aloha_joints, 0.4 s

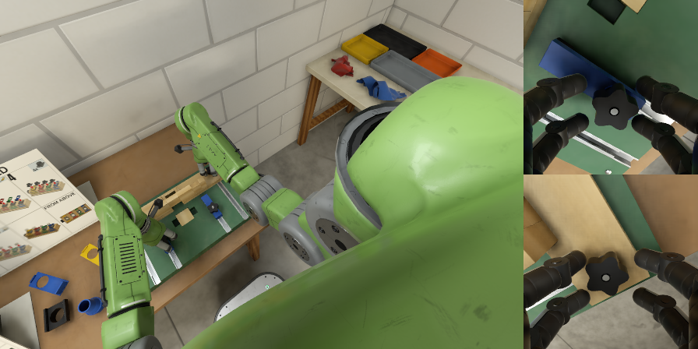R joints -3 14 25 64 133 130 166, 564 -170 90, 0 0 -100, 87 -50 0, 37, tips 18 -27 147, 18 27 147, -18 27 147, -18 -26 146. L joints -16 -35 85 42 143 113 -167, 428 97 80, -1 0 -100, -83 -56 0, 38, tips 18 27 147, 18 -27 147, -18 -26 147, -18 27 147. Torso joints 848. Base. Camera 86 -41 818, 40 -31 -86, -61 -79 0
[-0.282, -0.614, 1.485, 0.741, 2.494, 1.975, -2.908, 0.30, 0.018, 0.027, 0.147, 0.018, -0.027, 0.147, -0.018, -0.026, 0.147, -0.018, 0.027, 0.147, -0.059, 0.253, 0.439, 1.121, 2.314, 2.277, 2.900, 0.29, 0.018, -0.027, 0.147, 0.018, 0.027, 0.147, -0.018, 0.027, 0.147, -0.018, -0.026, 0.146, 0.848, 0.000, 0.000, 0.000]

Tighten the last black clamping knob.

[-0.288, -0.605, 1.442, 0.795, 2.477, 1.996, -2.578, 0.30, 0.018, 0.027, 0.147, 0.018, -0.027, 0.147, -0.018, -0.028, 0.147, -0.018, 0.027, 0.147, -0.059, 0.193, 0.589, 1.040, 2.305, 2.292, 2.530, 0.29, 0.018, -0.026, 0.147, 0.018, 0.026, 0.146, -0.018, 0.026, 0.147, -0.018, -0.026, 0.146, 0.847, 0.000, 0.000, 0.000]
